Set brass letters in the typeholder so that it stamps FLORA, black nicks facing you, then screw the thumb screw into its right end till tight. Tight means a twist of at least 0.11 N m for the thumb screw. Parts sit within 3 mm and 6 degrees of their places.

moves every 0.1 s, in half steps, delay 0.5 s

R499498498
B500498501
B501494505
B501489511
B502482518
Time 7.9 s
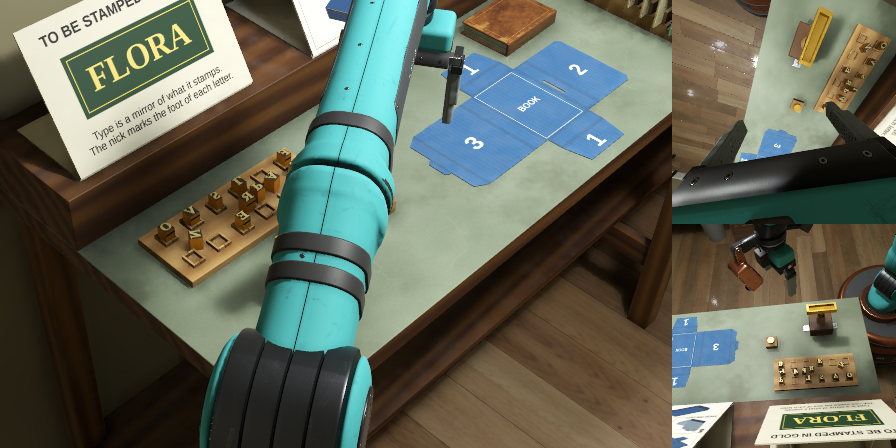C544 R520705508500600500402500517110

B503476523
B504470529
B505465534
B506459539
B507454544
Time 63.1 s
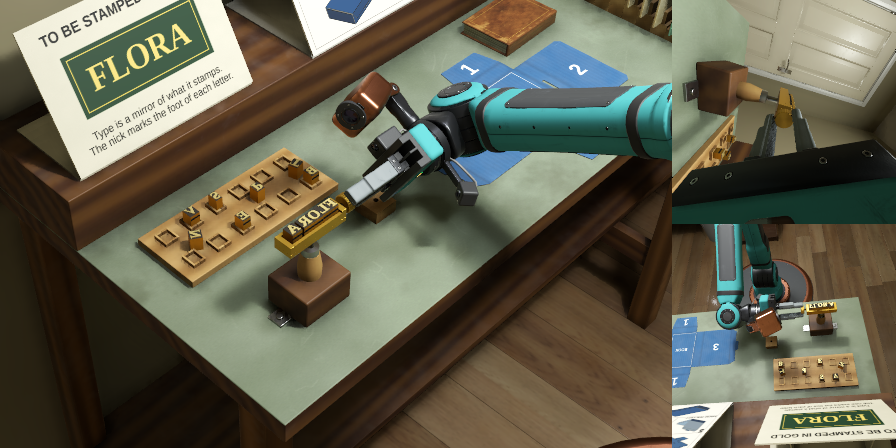C544 R506736501433500426530409472023

R498498496514500516514
R498498496554500557506
R498498496579500585500
R501498497592500599500
R504498498594500605500
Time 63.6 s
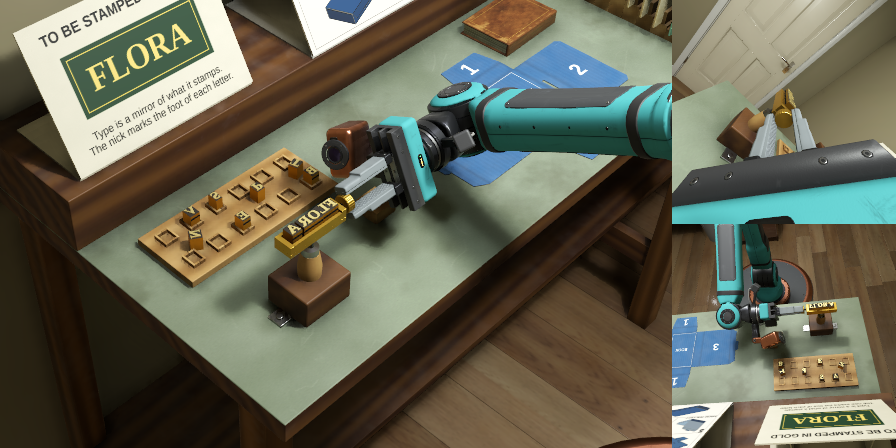C544 R506736501432500426462414535023

R502498499594500605500
R502498499594500605500
R501498497596500604500
R501498497596500604500
R501498497596500604500
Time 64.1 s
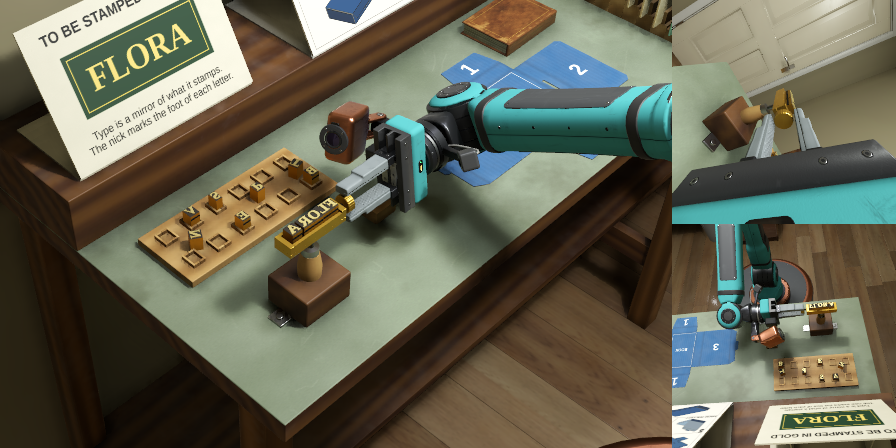C544 R505736501432500426495400504029

R502498499594498605500
R502498499594498605500
R502498499596498604500
R502498499593500601500
R501498497588500595500
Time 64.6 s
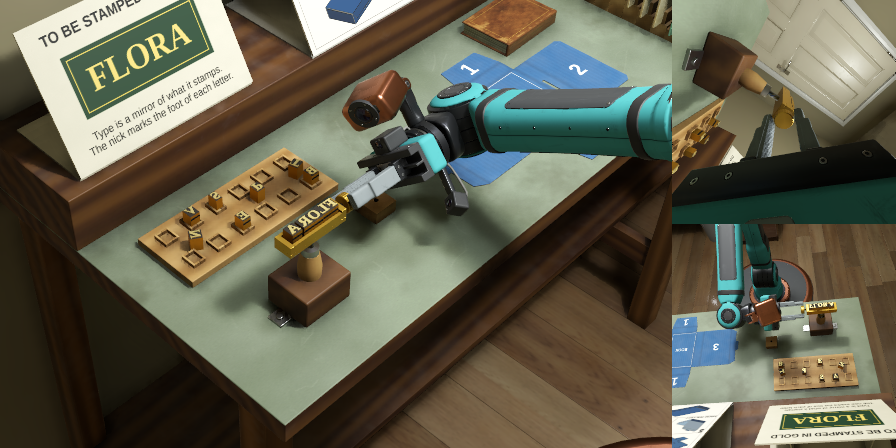C544 R506736501432500427559441445029

R501498497554500559500
R501498497513500514489
R502498499467500464500
R502498499434500429500
R502498499415500406500
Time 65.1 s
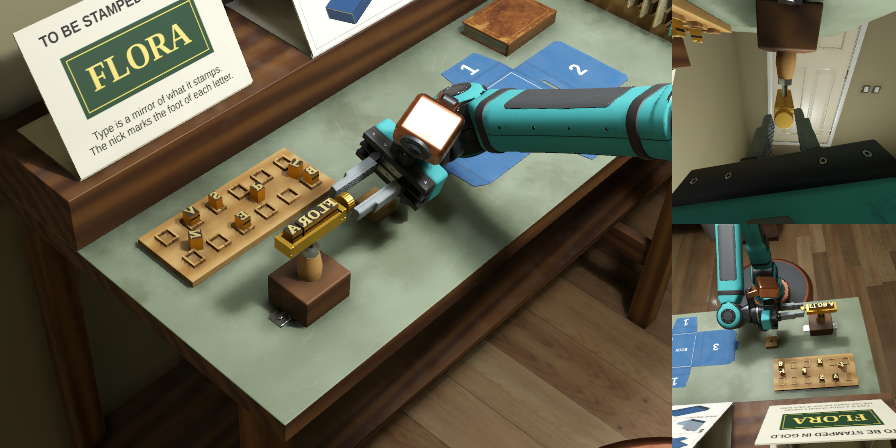C544 R506736501432500426568537437029

R502498499407500399493
R502498499406500395504
R502498499404500396500
R502498499404500396500
R502498499404500396500
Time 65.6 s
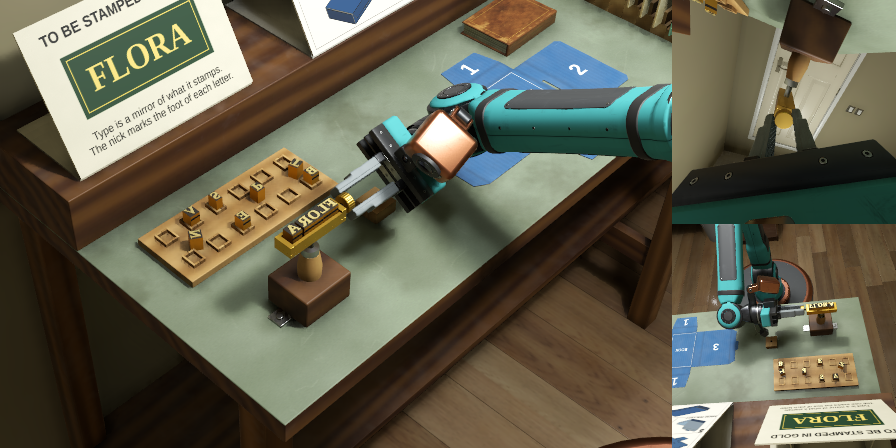C544 R506736501432500427565546440024

R502498499406500395500
R504498498406500395500
R504498498406500397500
R504498498406500395500
R504498498406500397500
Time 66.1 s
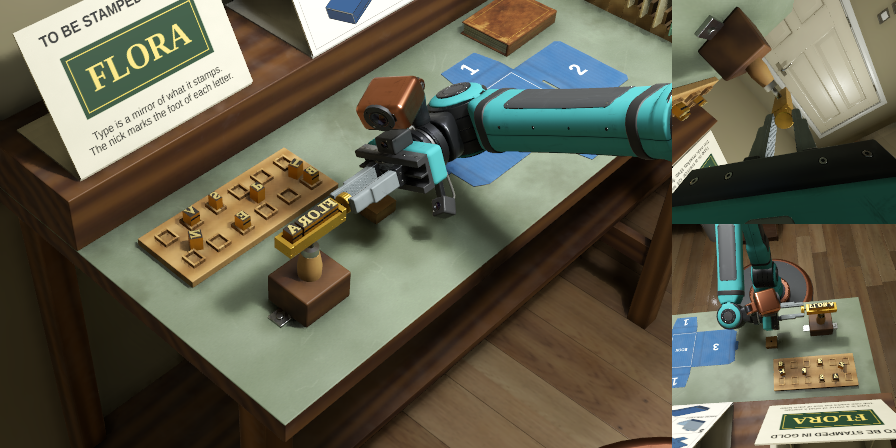C544 R505736501432500426564451441024

R504498498410500400500
R504498498423500416500
R504496498462500458500
R504496498504500505515
R504496498549500552506
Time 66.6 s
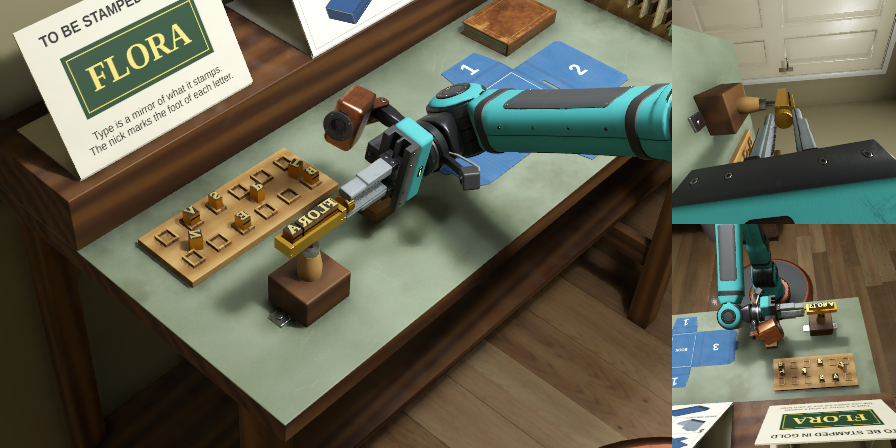C544 R505736501432500426511401490024

R504496498576500582500
R504496498592500599500
R504498498596498604500
R502498499597498606500
R499498498597498606500
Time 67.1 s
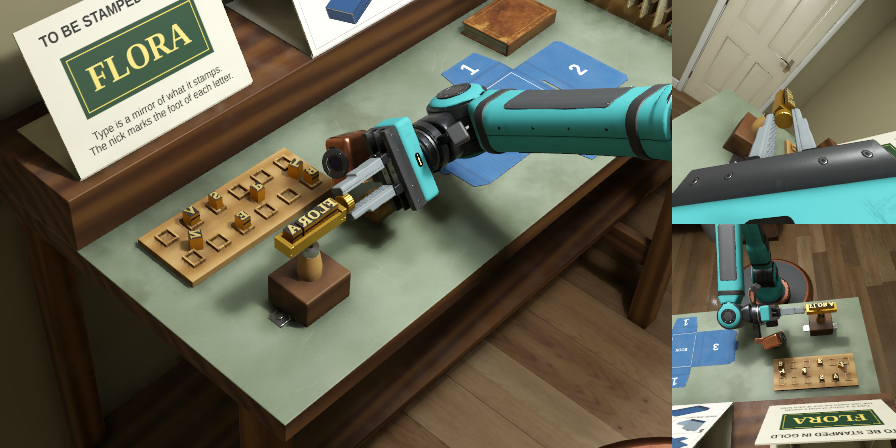C544 R505736501432500427459417538024

R499498498595500607500
R501498497594500605500
R502498499594500605500
R502498499596500604500
R502498499596500604500
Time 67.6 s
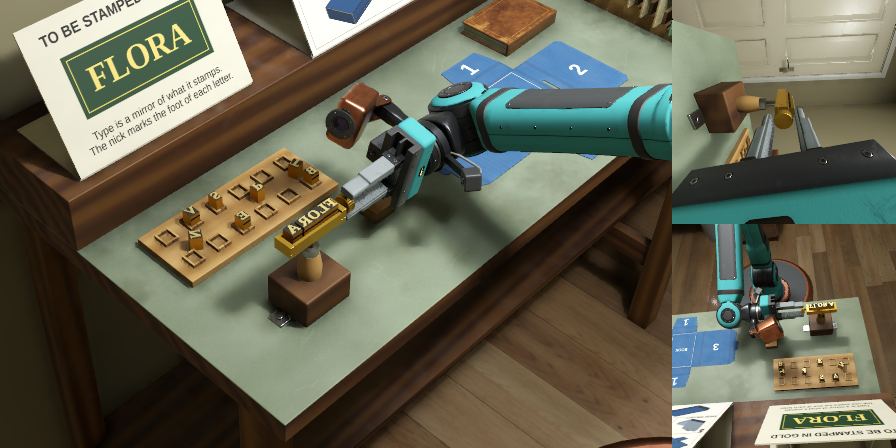C544 R506736501432501426521404480030

R501498497596500604500
R501498497593498601500
R501498497589498598500
R502498499571498576500
R502498499543500547500
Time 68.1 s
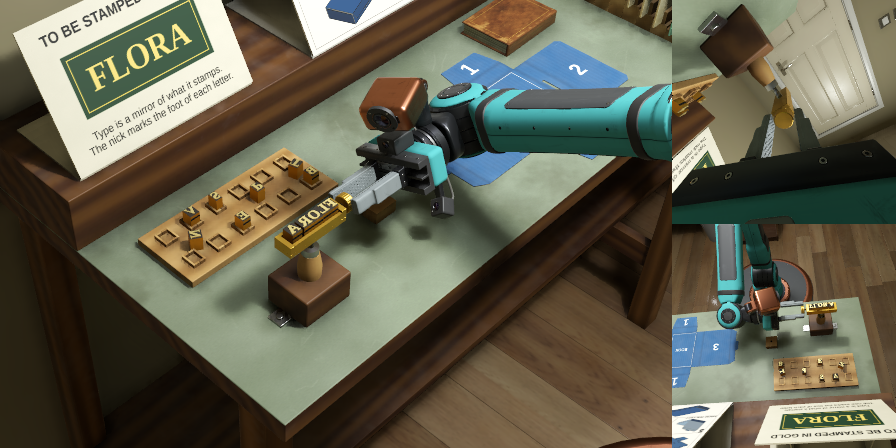C544 R506736501432500427571474434030

R502498499520500520500
hold
hold
hold
R501498497487500486489
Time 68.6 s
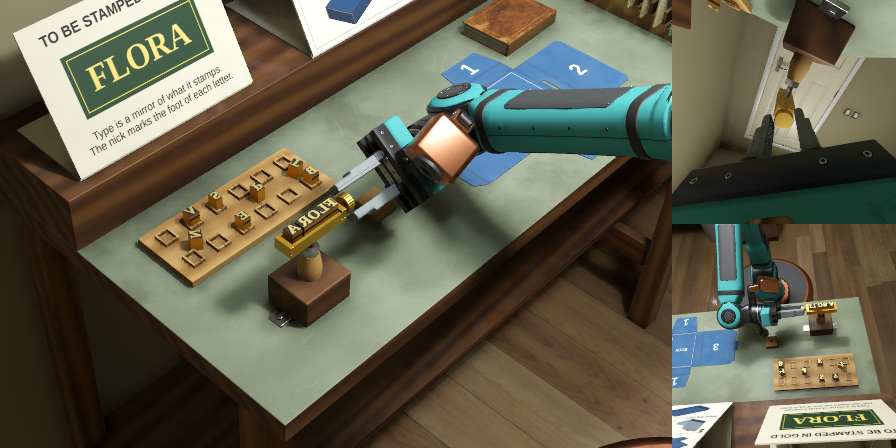C544 R506736500432500426557563447030

R501498497471500469500
R501498497446500443500
R501498497425500419500
R501498497411500404500
R501498497406500397493
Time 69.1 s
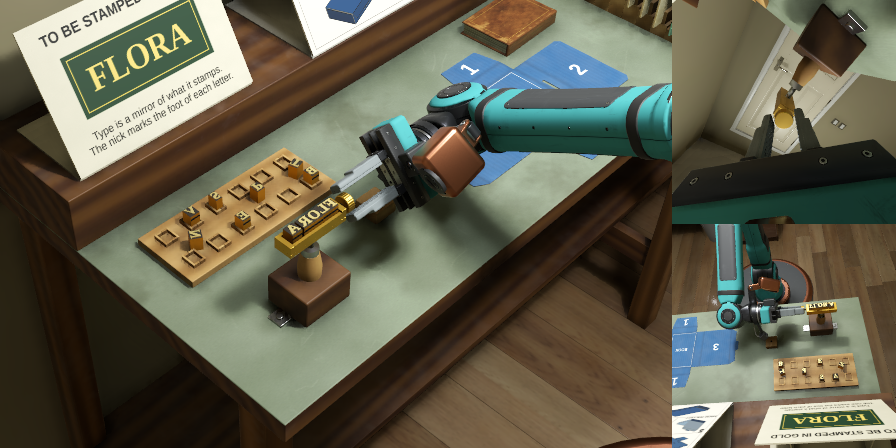C544 R506736501432500426551572453030

R501498497406500397504
R501498497406500395500
R501498497406500395500
R501498497406500395500
R501498497406502395500
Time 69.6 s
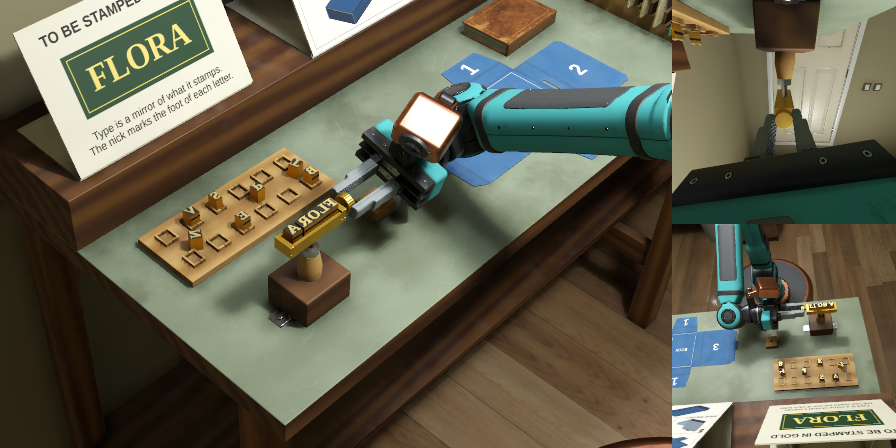C544 R506736501433500426573515433023

R501498497406502395500
R501498497406502395500
R501498497406500395500
R501498497406500397500
R501498497410500400500
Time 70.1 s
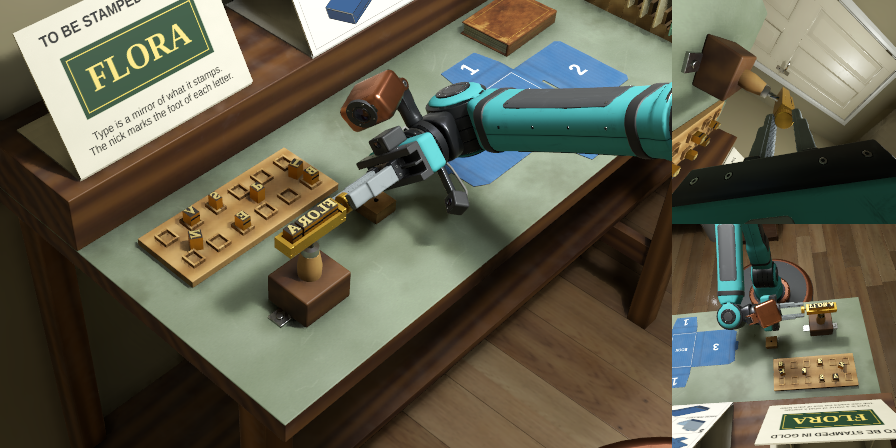C544 R505736501433500426548425456023

R501498497431500423500
R501498497470500467500
R501498497515500515515
R501498497554500559506
R501498497579500585500
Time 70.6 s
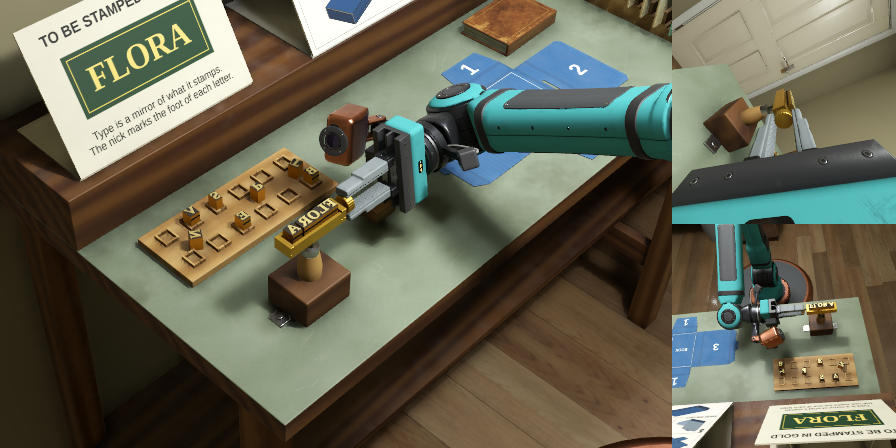C544 R505736501432500426479404519023

R502498499592500599500
R502498499596500604500
R502498499596500604500
R501498497594500605500
R501498497594500605500
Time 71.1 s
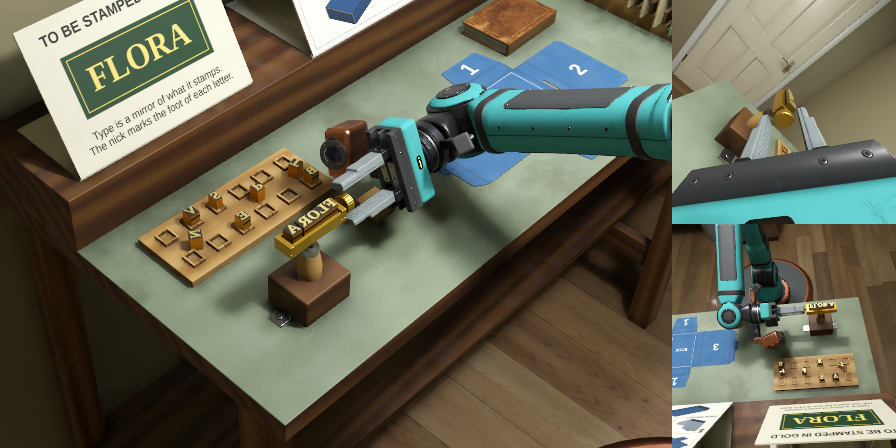C544 R505736500432500426468410529038

R501498497594498605500
R502498499596498604500
R502498499596500604500
R502498499596500604500
R501496497594500605500
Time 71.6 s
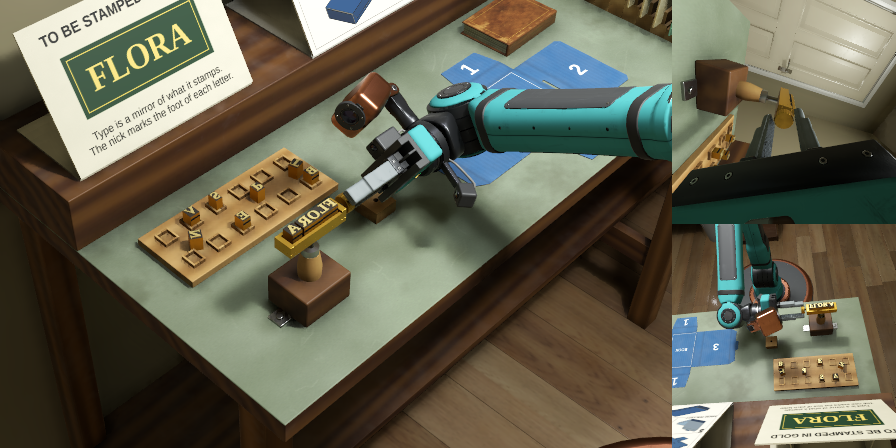C544 R505736500432500427543420459029

R501498497593498601500
R501498497588498595500
R502498499555500561500
R502498499514500516489
R502498499467500464500
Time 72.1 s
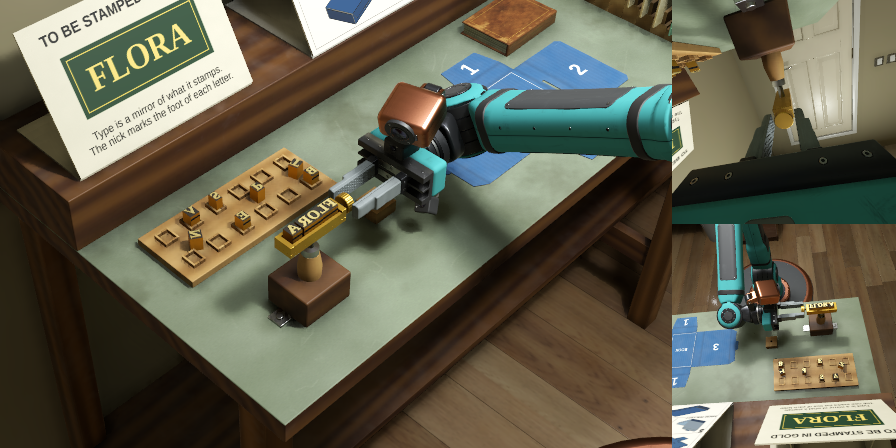C544 R505736500432500427573508432029

R501498497433500427500
R501498497415500406500
R501498497407500399500
R501498497406500395493
R501498497404500396504
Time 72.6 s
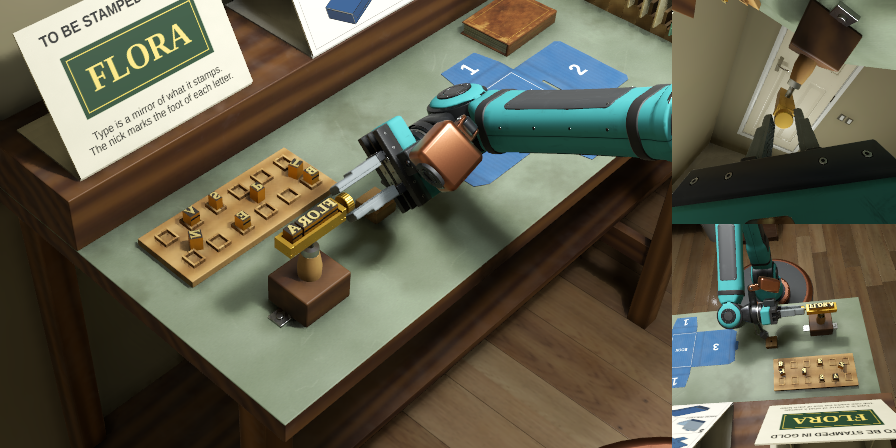C544 R505736500432500427557563447024

R501498497404500396500
R501498497404500396500
R501498497406500395500
R501498497406500395500
R501498497406500395500
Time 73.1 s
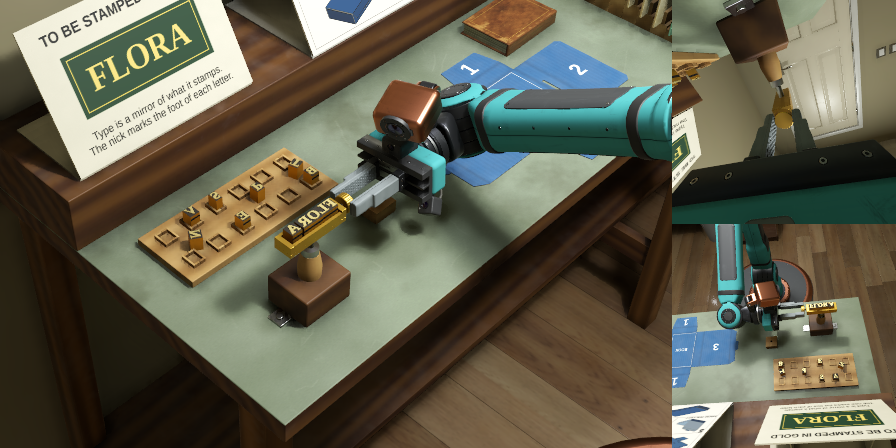C544 R505736500432500427572479434023

R501498497404500396500
R501498497406500397500
R501498497410500400500
R501498497424500418500
R501498497462500458500
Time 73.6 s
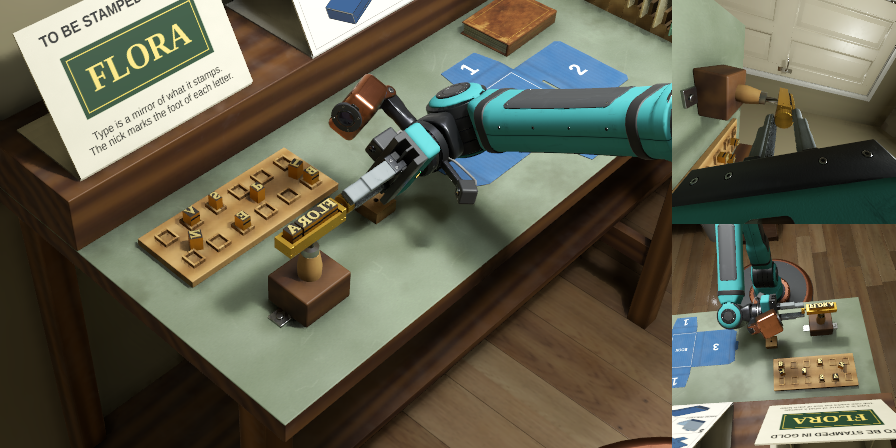C544 R505736500432500426532410470024

R501496497505500507514
R501496497547500551506
R501496497576500582500
R502498499589500598500
R502498499595500602500
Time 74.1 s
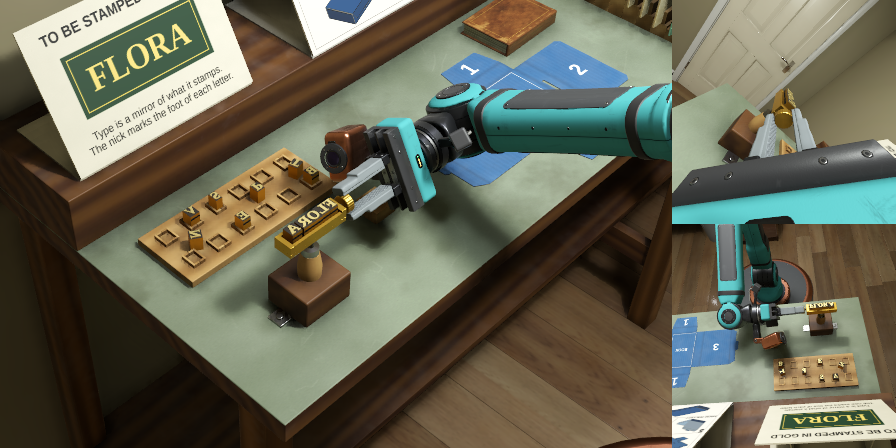C544 R505736500432500426460416537024

R502498499596500604500
R501498497596500604500
R503498497594500605500
R501498497594500605500
R502498499594498605500
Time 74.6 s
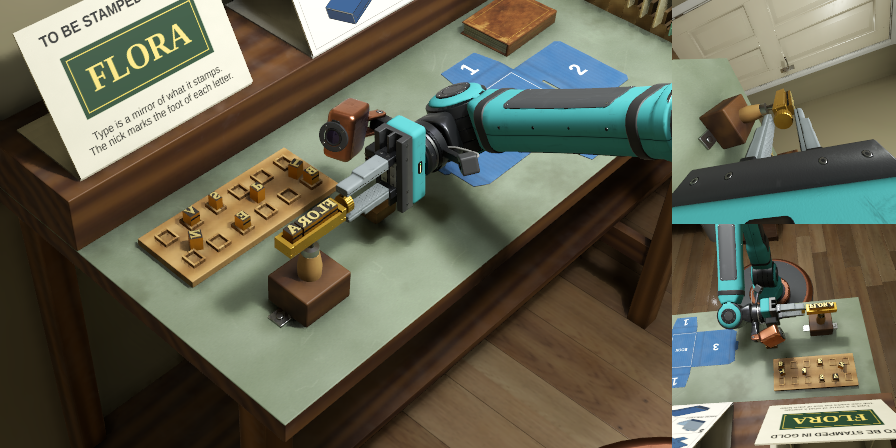C544 R505736500432500426492401507030

R502498499596498604500
R502498499596498604500
R502498499596500604500
R501498497594500603500
R501498497589500598500
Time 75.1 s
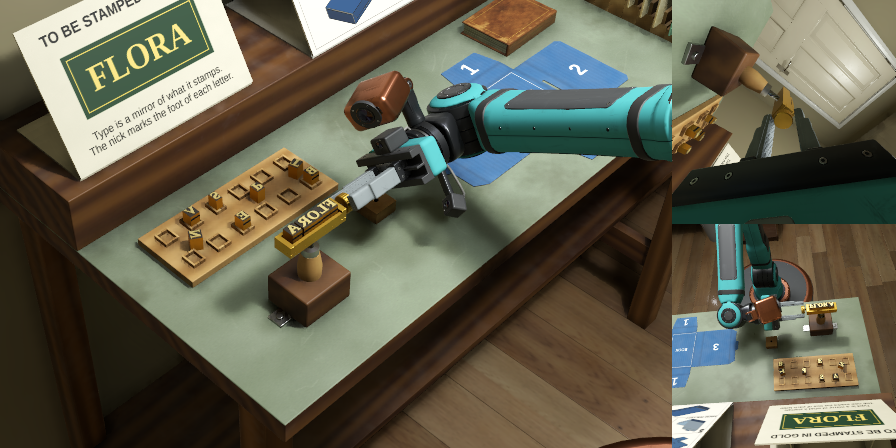C544 R505736500432500427562446443030

R501498497570498579500
R502498499543498547500
hold
hold
hold
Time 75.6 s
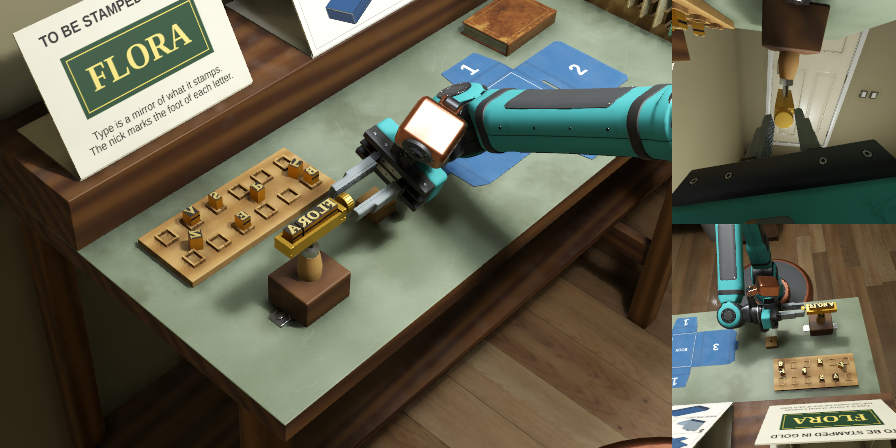C544 R505736500432500427567542438030

hold
R501498497487500486489
R501498497471500469500
R501498497448500442500
R501498497427500419500
R501498497413502403493
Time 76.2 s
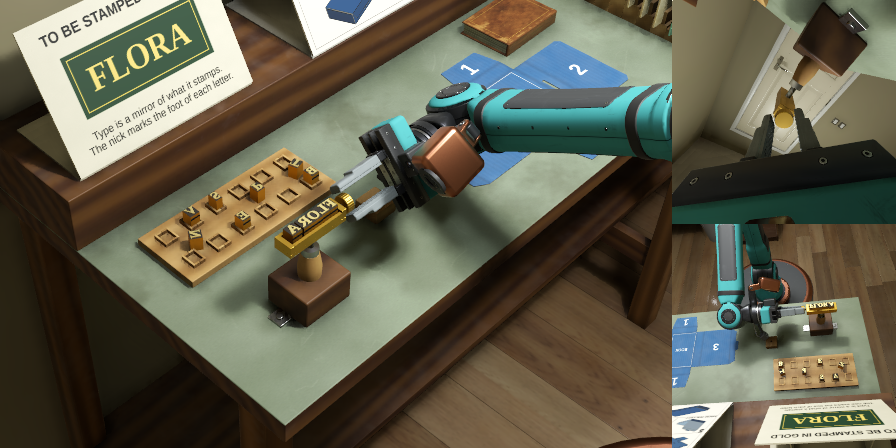C544 R505736500433500426551572453030

R501498497406502397504
R501498497406502397500
R501498497405500398500
R501498497404500396500
R501498497404502396500
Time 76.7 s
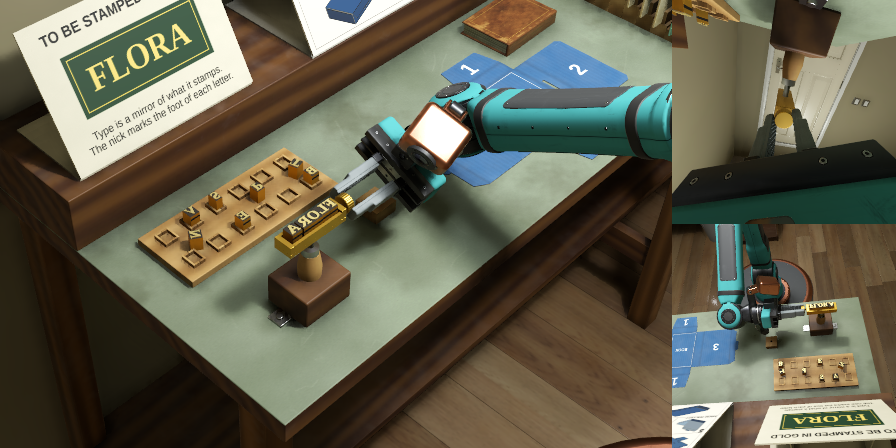C544 R505736500433500426570534437023

R501498497406500395500
R501498497406500395500
R501498497406500395500
R501498497406500395500
R501498497406500397500
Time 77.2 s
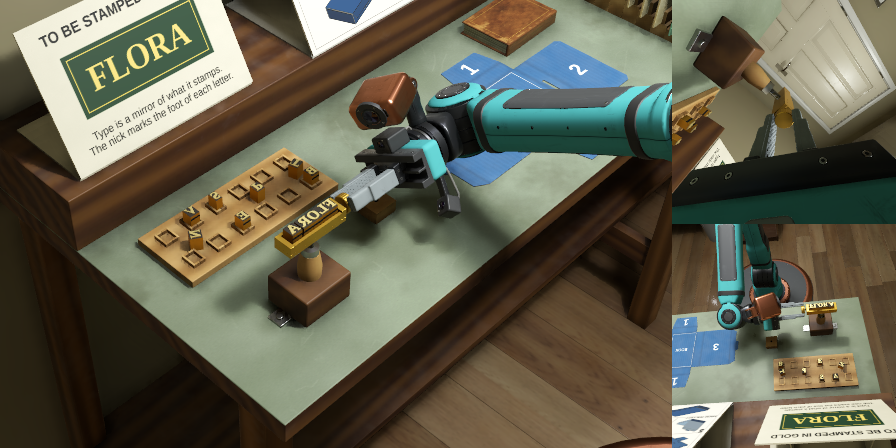C544 R505736500433500426559439447024

R501498497410500400500
R501498497431500423500
R501496497470500467500
R501496497516500517515
R501496497554500559506
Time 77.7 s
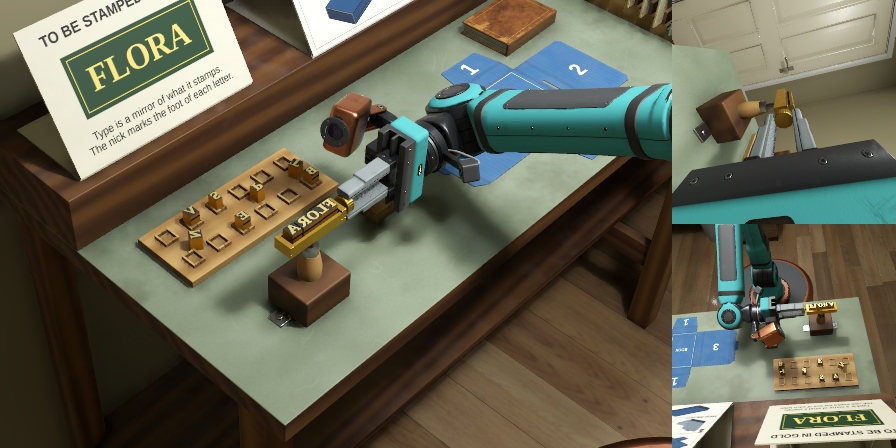C544 R505736500432500426501400500024

R501498497579500585500
R502498499592500599500
R502498499595500602500
R502498499596500604500
R501498497594500605500
